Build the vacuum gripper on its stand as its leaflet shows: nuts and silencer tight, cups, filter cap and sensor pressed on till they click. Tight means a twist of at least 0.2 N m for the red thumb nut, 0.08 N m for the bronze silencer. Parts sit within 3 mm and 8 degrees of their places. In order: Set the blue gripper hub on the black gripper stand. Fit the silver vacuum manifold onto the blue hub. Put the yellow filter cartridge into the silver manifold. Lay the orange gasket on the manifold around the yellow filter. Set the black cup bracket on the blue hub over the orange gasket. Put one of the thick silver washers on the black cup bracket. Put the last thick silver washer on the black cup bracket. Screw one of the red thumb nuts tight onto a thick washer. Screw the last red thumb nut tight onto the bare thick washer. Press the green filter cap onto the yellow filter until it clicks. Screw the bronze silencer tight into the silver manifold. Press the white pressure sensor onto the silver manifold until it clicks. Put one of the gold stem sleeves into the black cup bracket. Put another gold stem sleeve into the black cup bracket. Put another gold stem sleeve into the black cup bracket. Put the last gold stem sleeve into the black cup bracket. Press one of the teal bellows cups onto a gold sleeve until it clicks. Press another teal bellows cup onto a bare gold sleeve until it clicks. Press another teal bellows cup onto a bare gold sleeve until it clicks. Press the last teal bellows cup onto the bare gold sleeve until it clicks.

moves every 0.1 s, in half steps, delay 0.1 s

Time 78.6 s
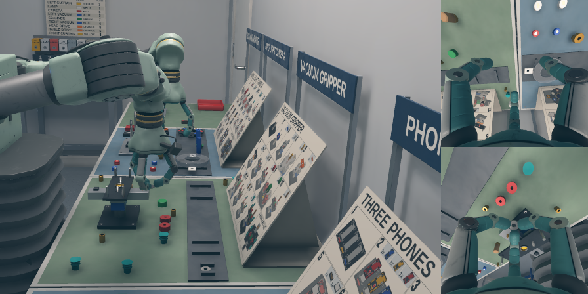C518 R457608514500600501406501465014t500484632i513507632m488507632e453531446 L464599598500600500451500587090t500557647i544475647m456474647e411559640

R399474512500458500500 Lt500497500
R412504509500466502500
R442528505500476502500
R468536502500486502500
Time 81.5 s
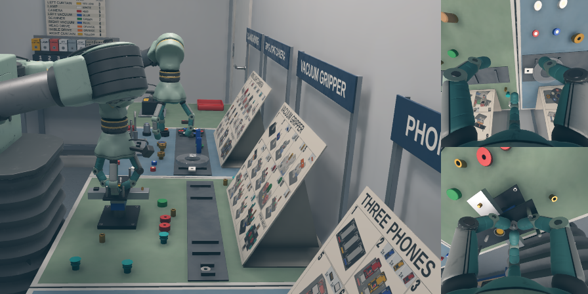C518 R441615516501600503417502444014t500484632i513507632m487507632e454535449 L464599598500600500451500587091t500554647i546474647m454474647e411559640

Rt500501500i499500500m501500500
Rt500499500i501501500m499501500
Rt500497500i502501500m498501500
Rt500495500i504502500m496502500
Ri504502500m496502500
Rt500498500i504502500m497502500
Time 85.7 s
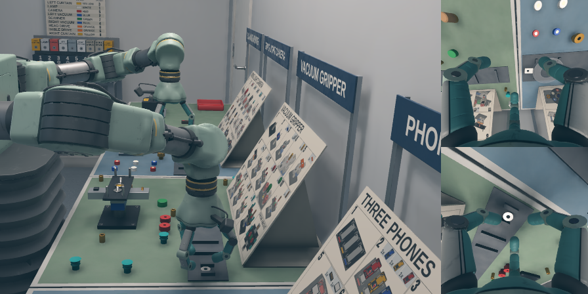C518 R492630465500600500400500493048t500468633i528516633m473516632e447547415 L464599598500600500451500587091t500554647i546474647m454474647e411559640

R496512502
R496514500500502500500
R498514500
R498514500
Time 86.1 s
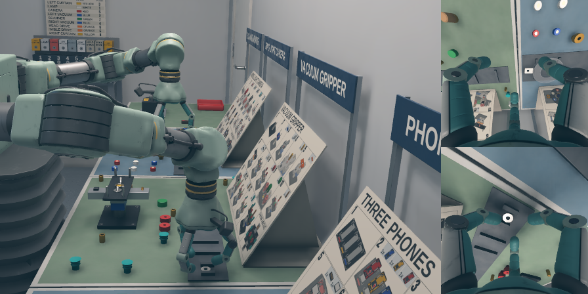C518 R492632465500600500400500494048t500468633i528516633m473516632e448549415 L464599598500600500451500587091t500554647i546474647m454474647e411559640

R498514500
R498512500
R498512498
R498512498
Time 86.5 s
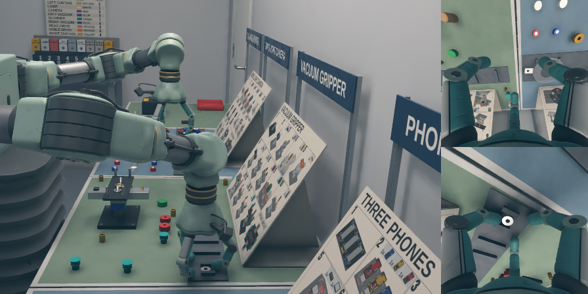C518 R492634465500600500400500494048t500468633i528516633m473516632e448550415 L464599598500600500451500587091t500554647i546474647m454474647e411559640

R498510498
R498498498
hold
Rm499501501
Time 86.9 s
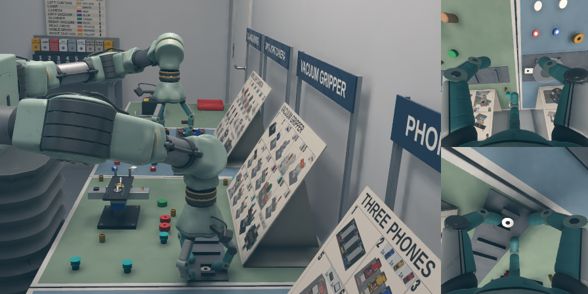C518 R492635465500600500400500494047t500468632i528516632m473516632e448550415 L464598598500600500451500587091t500554647i546474647m454474647e411559640

hold
Ri500500501
hold
Rt500503500i497498500m503498500
Rt500504500i496498500m504498500
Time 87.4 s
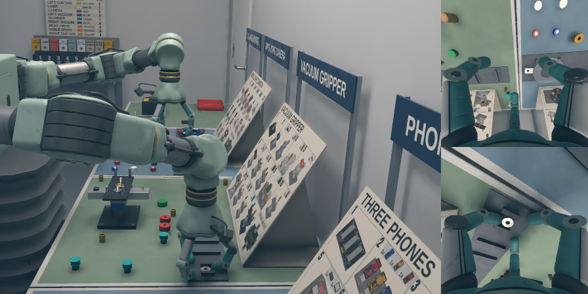C518 R492635465500600500400500494047t500469633i527516633m473516633e448550415 L464599598500600500451500587091t500554647i546474647m454474647e411559640

Ri496498500
R498500500t500504500i496498500m504498500
Rt500506500i496498500m504498500
Ri496497500m504497500
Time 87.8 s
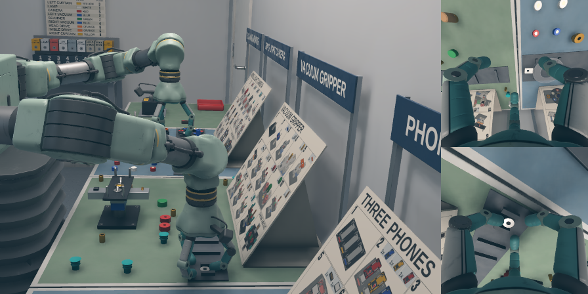C518 R492635465500600500400500494033t500476633i522513632m478513632e448550415 L464599598500600500451500587091t500554647i546474647m454474647e411559640

R496500498i496498500m504497500
Rt500502500i496498500m504498500
Rt500503500i496498500m504498500
R498500498i496498500m504498500
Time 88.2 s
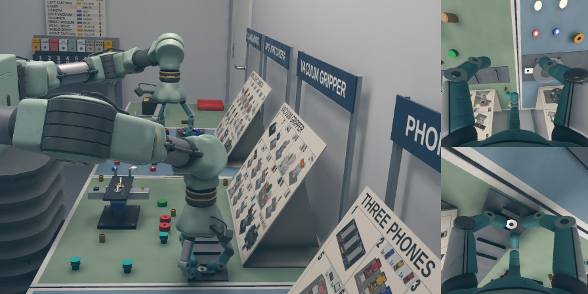C518 R492635465500600500400500494025t500479632i518510632m482510632e448550415 L464599598500600500451500587091t500554647i546474647m454474647e411559640

Rt500503500i496498500m504498500
Rt500504500i496498500m504498500
Ri496498500m504498500
Rt500504500i496498500m504498500
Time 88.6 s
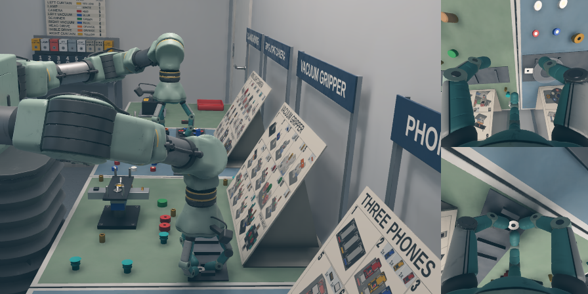C518 R492635465500600500400500494015t500483632i513508632m487508632e448551415 L464599598500600500451500587091t500554647i546474647m454474647e411559640

Rt500501501i501500501m504498501
Rt500500499i499499499m501499499
Rt500502498i496497497m503498497
Rm503498497
hold
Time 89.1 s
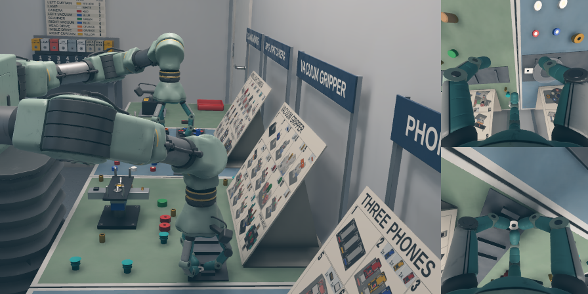C518 R492635465500600500400500494014t500483632i513508632m488507632e448551415 L464599598500600500451500587091t500554647i546474647m454474647e411559640

R498498498
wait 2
R498486498 Lt500493500i493504500m507504500
R498472498 Lt500488500i490506500m511506500
R496446500502494500500 Lt500488500i490506500
R494424504502486500500 Lt500488500i489506500m510506500
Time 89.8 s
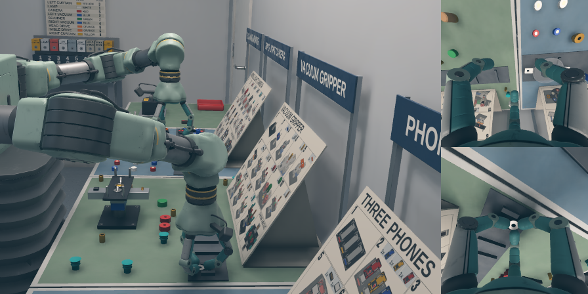C518 R492632465500600500400500494014t500483632i513507632m488507632e448549415 L464599598500600500451500587071t500543647i538478647m462478647e411559640

R483406519502474500500 Lt500488500i489506500m510506500
R470400536500464500500 Lt500487500i489506500m511506500
R455414555500458500500 Lt500495500i496502500m505502500
R444434567500454500500 Lt500491498i489506497m511506497
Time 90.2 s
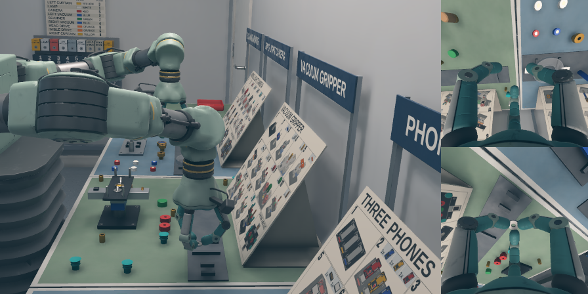C518 R487617471500600501403500475014t500483632i512507632m488507632e446540415 L464598598500600500451500587045t500530647i527485647m473484647e411559640

R438456574500452500500 Lt500496500i497502500m503502500
R438470574500450500500 Lt500493498i492505497m508505497
R440476572500450500500 Lt500485494i483510492m517510492
R442478572500452500500 Lt500501501i501499501m499500501
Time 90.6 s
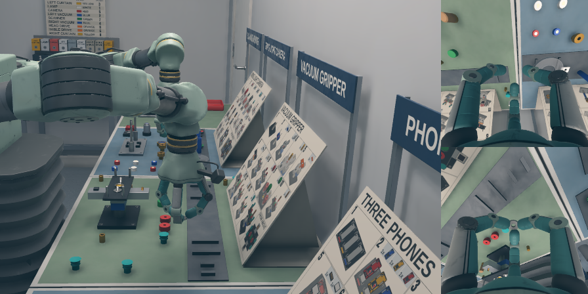C518 R478612482500600500413500451014t500483632i512507632m488507632e447535420 L464599598500600500451500587016t500517643i513493642m487492642e411559640

R442480568500452500500
R444482567500452500500
R444480565500452500500
R446480565502452500500
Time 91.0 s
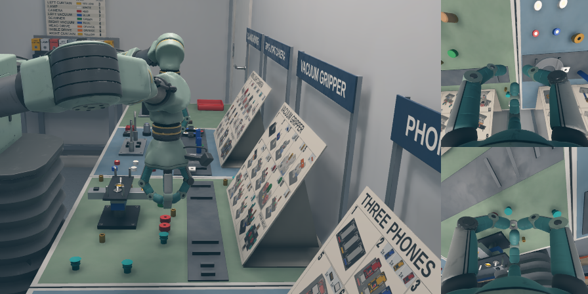C518 R471609492500600500426500432013t500483632i512507632m488507632e449532427 L464599598500600500451500587035t500525647i522487646m478488646e411559640

R446480563502450500500
R446480563502450500500
R446480565500450500500
R444480565500452500500
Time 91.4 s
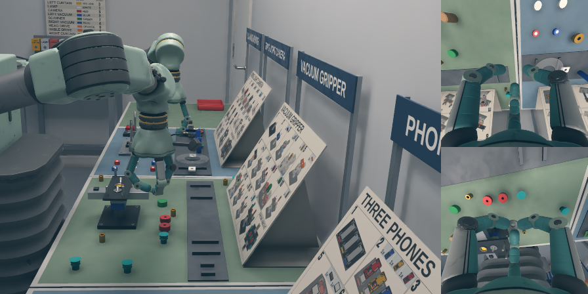C518 R462606503501600500450501414013t500483632i512507632m488507632e450529435 L464599598500600500451500587035t500525647i523487646m478487646e411559640

R442480568500452500500
R442480570500452500500
R440478572500452500500
R436478576502452500500
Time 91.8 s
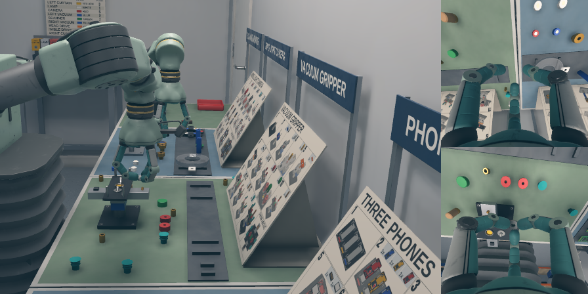C518 R454604513500600500470500404014t500483632i512507632m488507632e451527445 L464599598500600500451500587035t500525647i523487646m478487646e411559640

R433482582502452500500
R429488584502452500500
R436510576500458500500
R448532561500464500500
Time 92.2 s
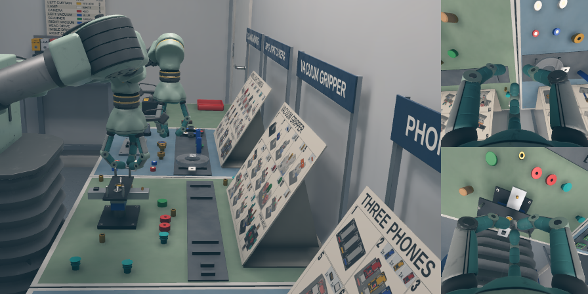C518 R444602526501600501496501400014t500483632i512507632m488507632e451525458 L464599598500600500451500587035t500525647i523487646m478487646e411559640

R466546538500476500500
R481544517
R492530504502494500500
hold
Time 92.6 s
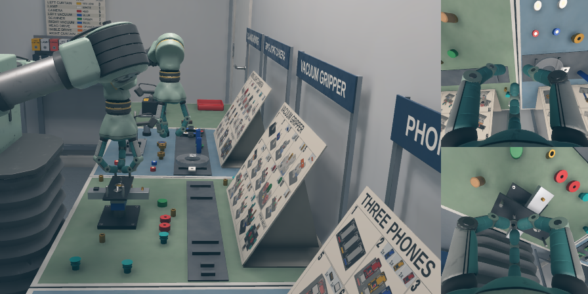C518 R440609531500600500506500400014t500483632i512507632m488507632e452529465 L464599598500600500451500587035t500525647i523487646m478487646e411559640

hold
hold
hold
hold
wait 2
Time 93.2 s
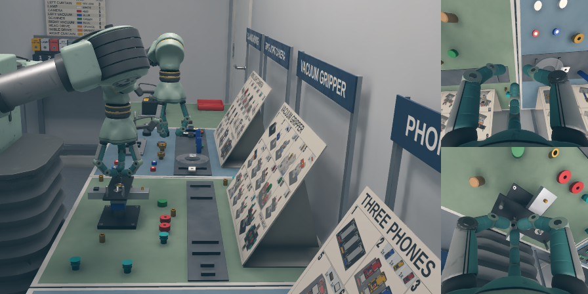C518 R440610531500600501507501400014t500483632i512507632m488507632e452530465 L464599598500600500451500587035t500525647i523487646m478487646e411559640

R500498496502500502500
R502502494506500506500t500503498m502497498
R504504494508500508500
R502510494
R500512496
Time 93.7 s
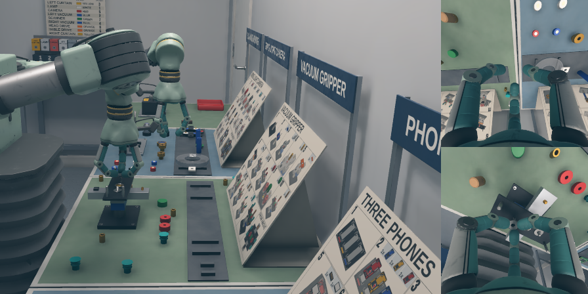C518 R441611531497600504507505400014t500483632i512507632m488506632e454532462 L464599598500600500451500587035t500525647i523487646m478487646e411559640

R498514496
R498514498
R496514498
R498514498
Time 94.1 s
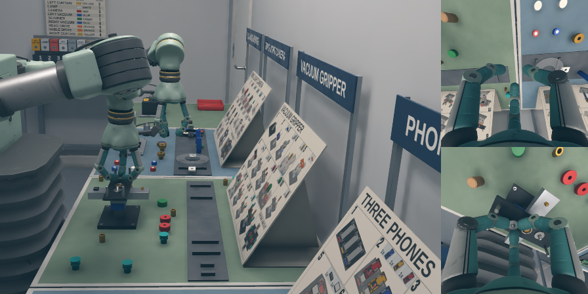C518 R441613531497600505507505400014t500483632i512507632m488506632e454534462 L464599598500600500451500587035t500525647i523487646m478487646e411559640

hold
hold
R498500498
Ri499497499m502498499
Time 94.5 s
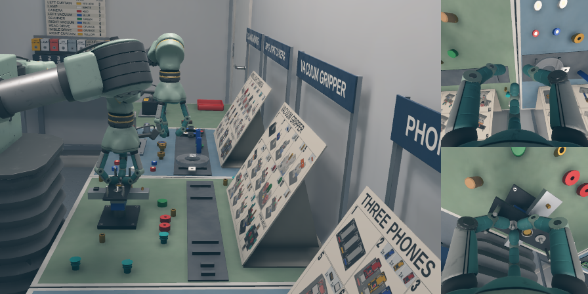C518 R441614531497600505507505400014t500483632i512507632m487506632e454535462 L464599598500600500451500587035t500525647i523487646m478487646e411559640

Ri500498499m502499499
hold
hold
Ri499499499
R498500496
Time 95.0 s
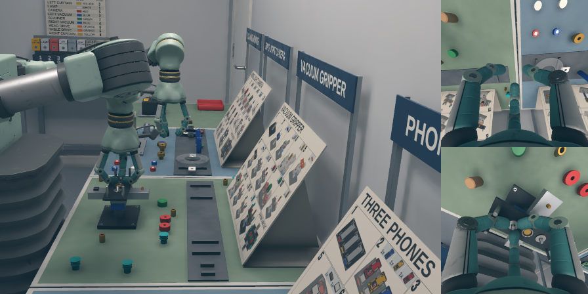C518 R441615531497600505507505400014t500483632i513507632m488507632e454535462 L464599598500600500451500587035t500525647i523487646m478487646e411559640

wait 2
Rt500501499m501499499
Rt500501500i499500500m500499500
Rt500499500i501501500m499501500
Rt500497500i502501500m498501500
R498500498t500496500i504502500m496502500
hold
Rt500499500i504502501
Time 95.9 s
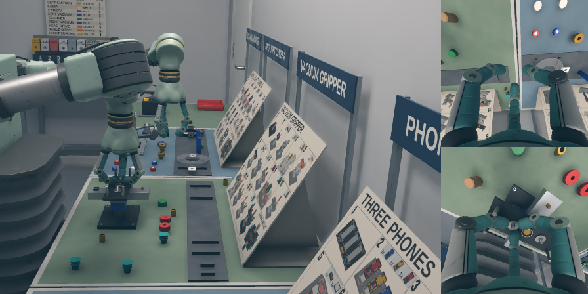C518 R441615531497600505507505400019t500480632i514507631m485508632e454535462 L464599598500600500451500587035t500525647i523487646m478487646e411559640

hold
R498492498i503502501
R500470496500498500500
R510448493500494500500
